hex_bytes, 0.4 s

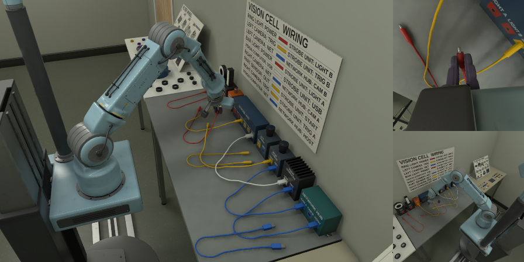R 83 801 1205, 14 93 33, 93 -1 -36, 10. Base. Camera 863, -1 61 80, 100 1 0

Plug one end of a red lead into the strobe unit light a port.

8498CB84670C834A96FFF800800800
